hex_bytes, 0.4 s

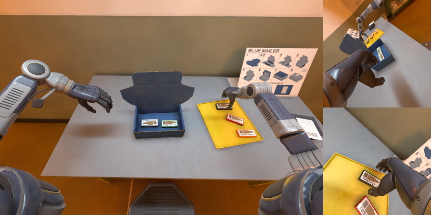R 390 589 493, 0 100 0, 0 0 100, 74, tips 15 2 124, 21 91 126, 4 91 126, -13 92 122, -28 93 108. L -268 454 330, 14 99 0, -99 14 -2, 51, tips 15 -14 124, 21 -80 125, 4 -81 125, -12 -81 122, -28 -83 109. Base. Head 0 53. Camera 656, 0 80 60, 100 0 0

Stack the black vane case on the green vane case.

8267F6A388008008008D77FF8E58017FF73B80080070E80180070F80180C6E480D800800800800800800753800800800800800800800800800800800800800800800800800800800800
